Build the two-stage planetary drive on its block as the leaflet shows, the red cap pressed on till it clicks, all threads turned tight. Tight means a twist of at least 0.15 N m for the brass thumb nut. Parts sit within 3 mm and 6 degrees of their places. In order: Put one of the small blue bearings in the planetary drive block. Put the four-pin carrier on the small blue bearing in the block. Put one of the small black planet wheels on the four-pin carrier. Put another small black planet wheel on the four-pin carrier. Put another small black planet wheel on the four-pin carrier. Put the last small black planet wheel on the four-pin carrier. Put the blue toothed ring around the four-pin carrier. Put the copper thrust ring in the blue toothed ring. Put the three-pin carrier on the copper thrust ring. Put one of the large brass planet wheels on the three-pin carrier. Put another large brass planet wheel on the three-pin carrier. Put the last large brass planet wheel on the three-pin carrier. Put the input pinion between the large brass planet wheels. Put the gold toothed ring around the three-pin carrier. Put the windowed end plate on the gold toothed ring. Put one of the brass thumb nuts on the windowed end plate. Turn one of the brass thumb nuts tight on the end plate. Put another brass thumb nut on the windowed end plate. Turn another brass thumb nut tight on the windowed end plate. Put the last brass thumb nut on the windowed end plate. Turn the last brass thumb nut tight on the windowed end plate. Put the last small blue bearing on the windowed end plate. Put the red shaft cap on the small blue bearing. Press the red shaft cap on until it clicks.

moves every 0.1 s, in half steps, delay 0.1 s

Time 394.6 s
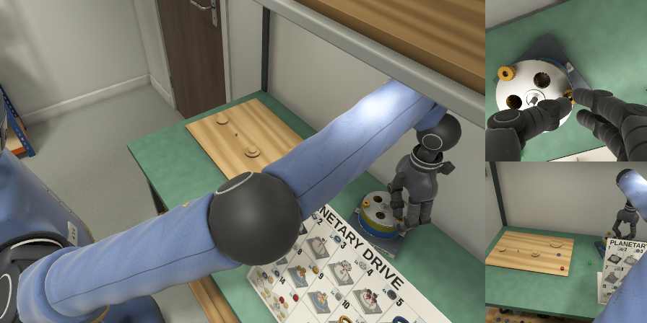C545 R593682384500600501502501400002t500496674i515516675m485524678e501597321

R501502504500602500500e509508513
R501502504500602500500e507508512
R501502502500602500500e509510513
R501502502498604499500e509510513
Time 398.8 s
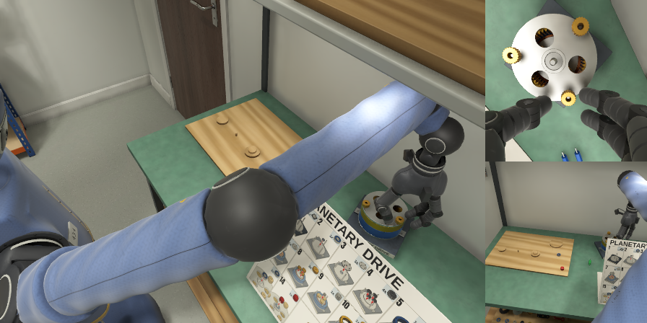C545 R594683381500600500599500514036t500468676i515525677m485529678e499594322

R504496499500402500500t500506500m500496500
R504498501500402500500
R501496502500404500500
R501496504500404500500
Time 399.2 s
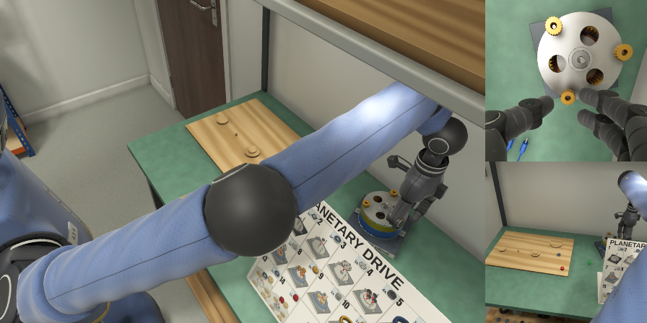C545 R595683381500600500567500575029t500474676i515525677m485525678e500594323

R503496505498402499500
R503498505498402499500
R500498506500404500500
R498496506500404500500
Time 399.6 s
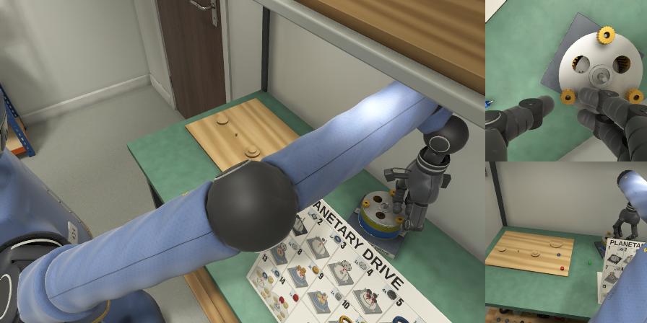C545 R596683382500600500502500600028t500474676i515525677m485525678e500595324

R498496506500402500500
R498496508500402500500
R496498507500400500500
R496496507498400499500
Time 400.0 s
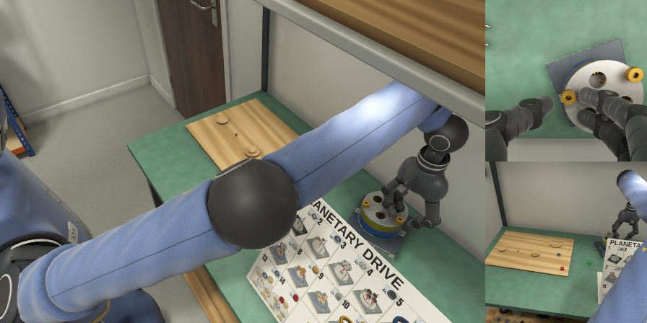C545 R596683383499600500436499577028t500474676i515525677m485525678e500595326

R494496506499400498500
R492496506500398500500
R491496503500398500500
R493498504500398500500
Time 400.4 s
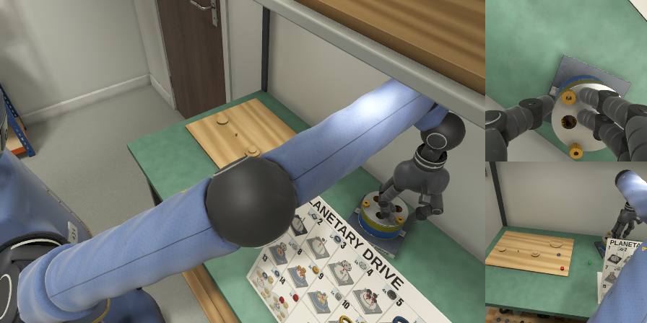C545 R595683384500600500401500513028t500474676i515525677m485525678e500594326

R491496502500400500500
R491496502500400500500
R491496502500398500500
R492498500500398500500
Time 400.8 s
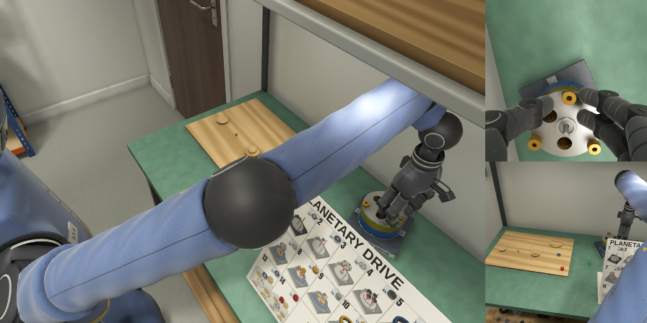C545 R594683385500600500418500443028t500474676i515525677m485525678e499594325

R490498497500400500500
R490496497500400500500
R492494498498398499500
R495496496498400499500
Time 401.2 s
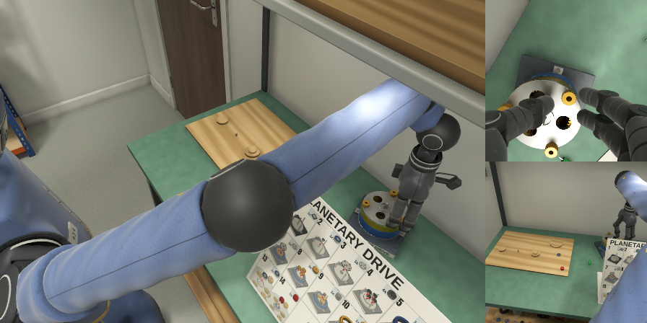C545 R593683384500600500477500403028t500474676i515525677m485525678e499593323

R495496494500402500500
R495496494500402500500
R495496494500402500500
R497498495500410500500
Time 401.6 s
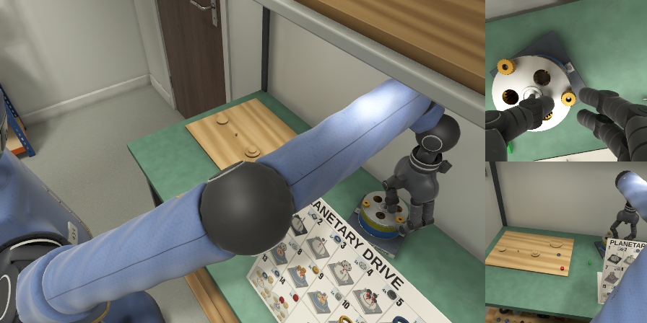C545 R592683383500600500547500412028t500474676i515525677m485525678e498593322

R497498497500444500500
R496496499500478500500
hold
hold
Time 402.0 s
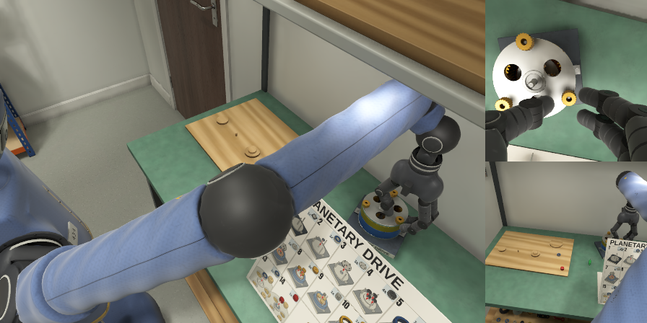C545 R592683382500600500568500426028t500474676i515525677m485525678e498593321

Rt500511500i500488500
Rt500524494i500480493
Rt500524494i500479493
Rt500518494i500478490
Rt500515494i500479489
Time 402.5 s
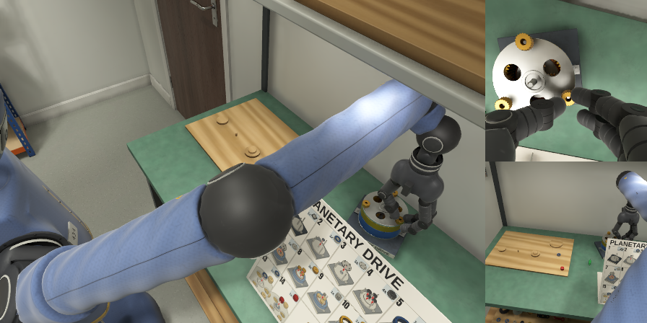C545 R593683382500600500567500426004t500493673i515515676m485525678e498593321

Rt500519491
Rt500523489
Rt500524488i500478489
Rt500525486
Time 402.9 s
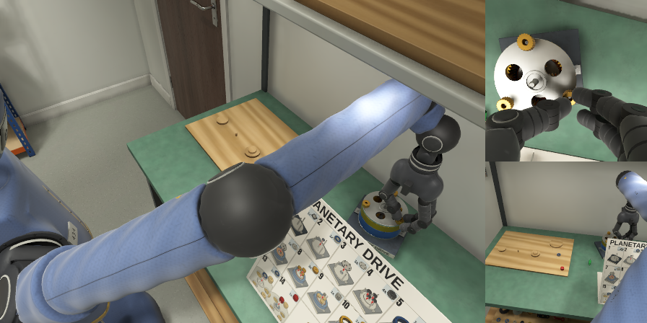C545 R592683383500600500568500426002t500496674i515517677m485525678e498593321

Rt500526483
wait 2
R500500500500542500500
R501500502500582500500
R501500502500600500500
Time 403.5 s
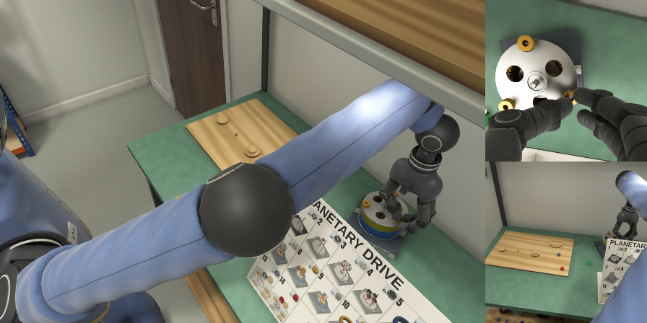C545 R592683383500600500552501415002t500497674i515518677m485525678e500595321

R501500502500600500500e518522503
R501500502500600500500e512512508
R501500502498602499500e509510513
R499500502500604500500e507508512
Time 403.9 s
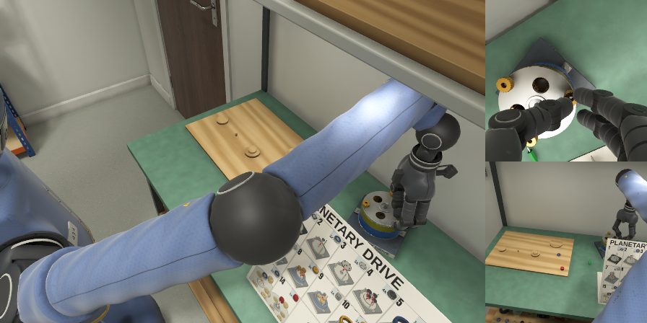C545 R593683384500600500484500401002t500497674i515518677m485525678e502597321

R500500500500604500500e507508511
R500500500500604500500e509510511
R500500500500604500500e509510511
R500500500500604500500e507510511
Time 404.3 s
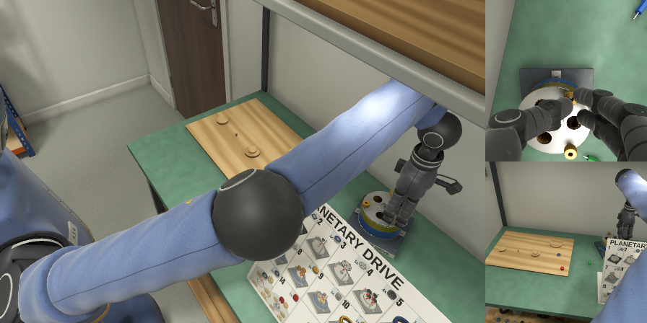C545 R594683385500600500422500438002t500497674i515518677m485525678e502597323

R500500500500602500500e507510511
R499500498500602500500e507510511
R499500498500604500500e508510509
R499500498500604500500e508510507
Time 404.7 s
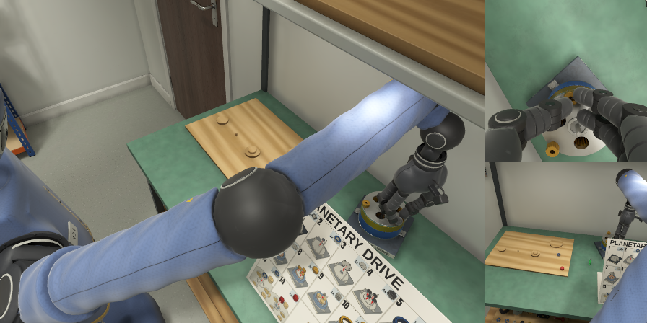C545 R596683384500600500400500507002t500497674i515518677m485525678e502597324

R498500499502604501500e509510505
R496500499502604501500e507510504
R496500499500602500500e505508504
R496500499500602500500e506508502
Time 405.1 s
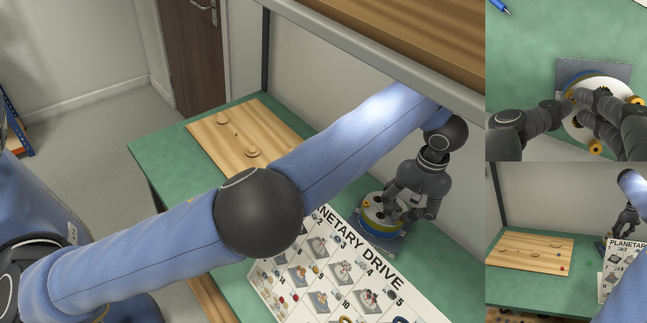C545 R596683383500600500431500572002t500497674i515518677m485525678e502598324

R496500501500600500500e506510500
R496500501501600498500e505508497
R496500501501598498500e505506497
R496500501502598499500e506506495
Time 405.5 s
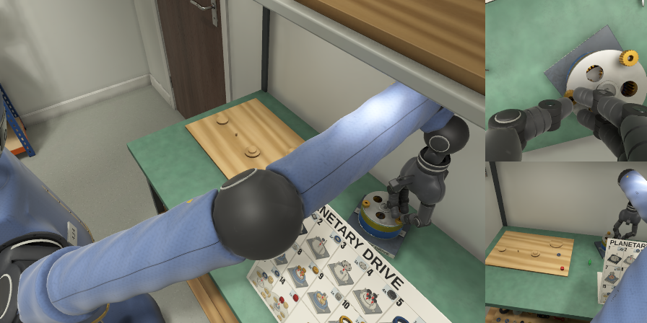C545 R596683381500600499496501600002t500497674i515518677m485525678e502597323

R496500501502598499500e506506495
R495500503501600498500e505508497
R497500503501600498500e507508498
R497500503501598498500e505508497
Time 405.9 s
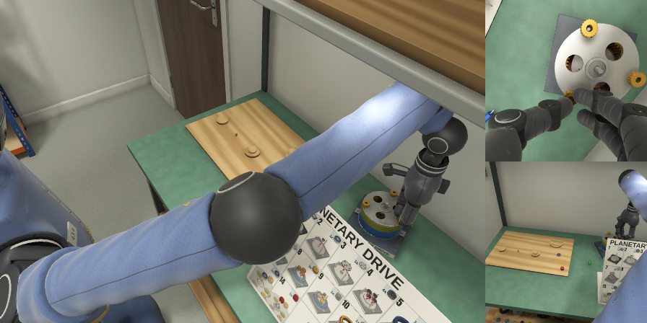C545 R594683381500600500562501579002t500497674i515517677m485525678e502597321

R497500503501598498500e506506495
R497500503501600498500e505506497
R497500503501600498500e504506495
R499500504501600498500e503508497
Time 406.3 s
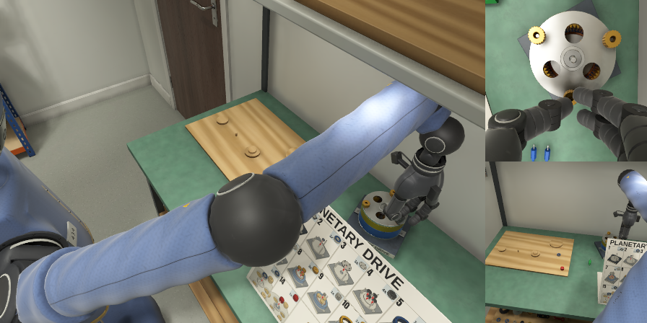C545 R593683381499600499598501520002t500497674i515518677m485525678e501597320

R499500504501600498500e502506499
R499500504501590498500e504506499
R500500500501556498500
R501500496501524498500
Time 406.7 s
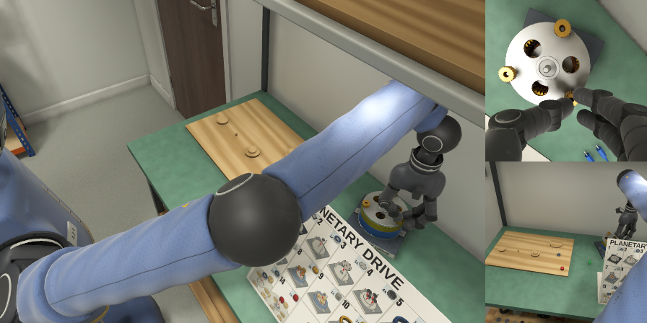C545 R592683382499600500591501458001t500498673i515517677m485525678e501597319

hold
hold
Rt500499499i500508500
Rt500483501i500513499
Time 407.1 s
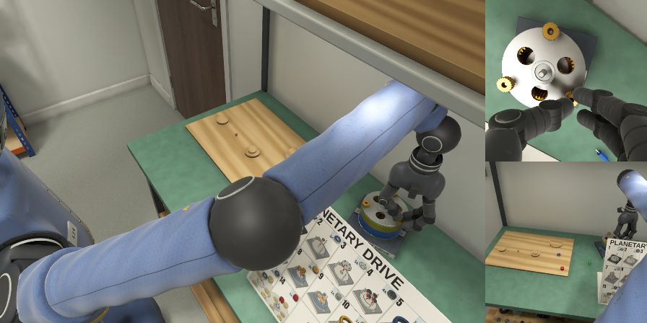C545 R592683383500600501589501454001t500498673i515517677m485525678e502597319

Rt500485499
Rt500484499i500509500
Rt500480502i500499501
Rt500490503i500496501
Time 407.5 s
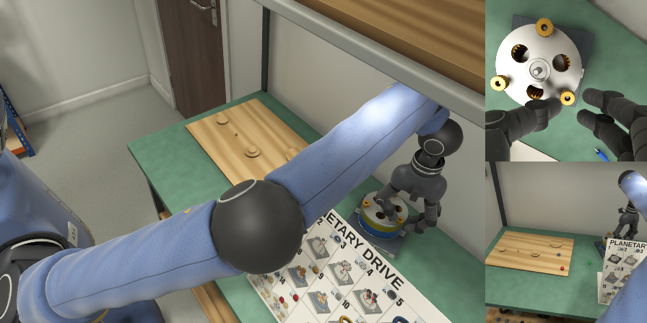C545 R593683381500600500588500453025t500479672i515529676m485525678e502597318

Rt500495504i500495502
R498496501i500497501
hold
hold
hold
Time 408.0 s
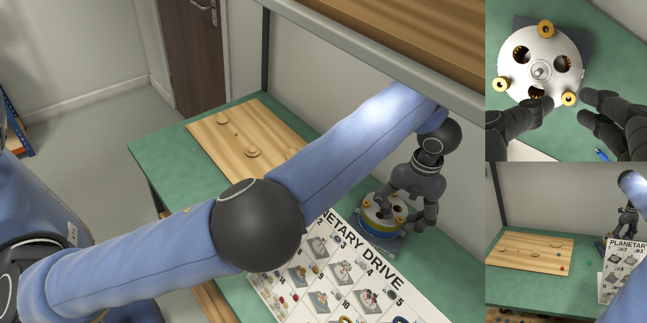C545 R593683382500600500588500453028t500474676i515525678m485525678e502597319

R498484501e497496516
R498472501e493488523
R496464501e491484524
R496468501e494488521
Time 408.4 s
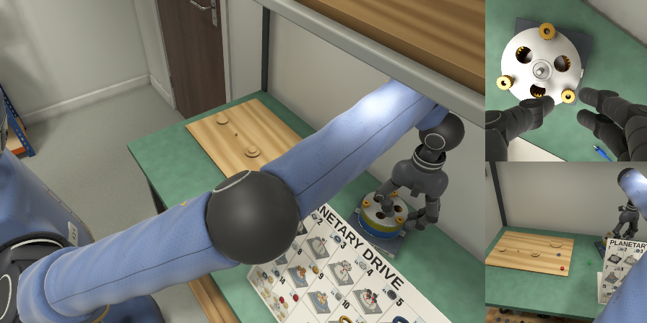C545 R593679382500600500588500453028t500474676i515524678m485525678e499594321

R498480499
hold
hold
hold
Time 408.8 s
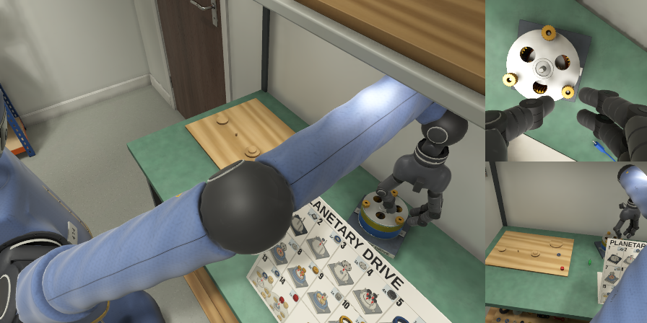C545 R593677382500600500588500453028t500474676i515524678m485525678e498593322

Rt500499500i500501500
Rt500490503i500509503m500509503
Rt500470507i500531506m500530506
Rt500452505i500546504m500546504
Rt500447498i500556497m500556497
Rt500463494
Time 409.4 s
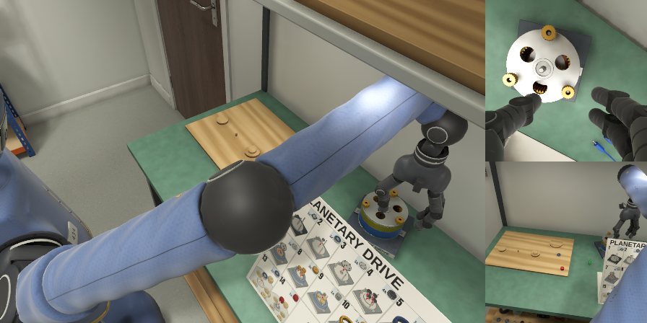C545 R593677382500600500588500453097t500439683i515559684m485559684e498593322

Rt500478494i500523495m500523495
hold
hold
R496486501t500503500i500496500m500496500
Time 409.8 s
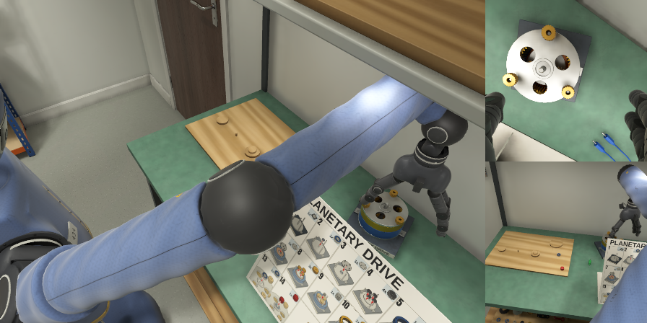C545 R593677382500600500588500453152t500409677i515590678m485590678e498593322

R493476504500498500500t500512500i500488500m500488500
R486480512500492500500
R478492518498486499500t500510499i500490499m500490499
R472502523498484499500t500507499i500490499m500490499e495494503
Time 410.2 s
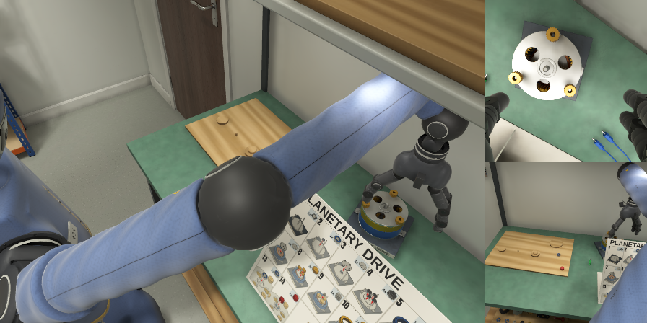C545 R591674383500600500590500456137t500419677i515579679m485579679e497591323

R472504525500482500500t500506500i500489500m500489500e496494499
R470506524500482500500t500506500i500488500m500489500e499498498
R472506525500482500500t500507500i500488500m500488500e501504496
R472506525502482501500t500507500i500488500m500489500e501504498
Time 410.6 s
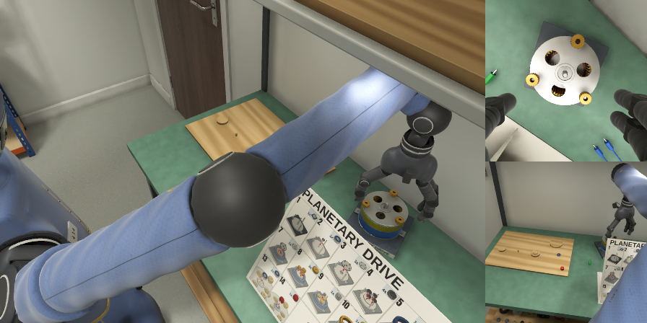C545 R586676388500600499595500468116t500427677i515566678m485566678e496589322

R472506525502482501500t500508500i500488500m500488500e501502498
R470506524500484500500t500508500i500488500m500488500
R470506524500484500500t500509500i500488498m500488499
R470508524500482500500t500509500i500488493m500488494
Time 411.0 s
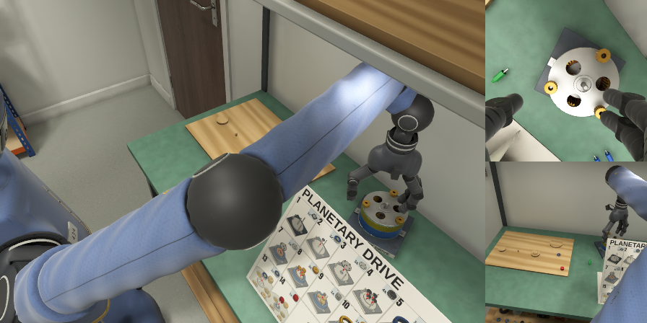C545 R580678393500600500598500480093t500437677i515552678m485552678e494588321

R472508523500482500500t500509500i500488487m500488488
R472506525500482500500t500509499i500487484m500487483
R472506525502484501500t500509498i500489488m500489487
R470506524502482501500t500512492i500490494m500490493e501498504
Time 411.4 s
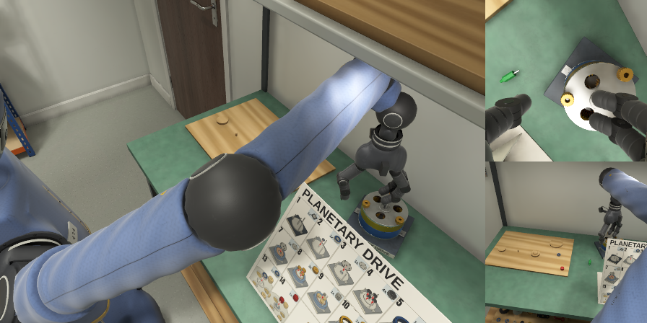C545 R575680398500600500600500493065t500447676i515535664m485535664e494588320

R470506522500482500500t500512487i500491498m500490498
R470506524500482500500t500513484i500495500m500495500
R472506525500484500500t500511489i500495500m500495500
R472506525500484500500t500509494i500495500m500495500
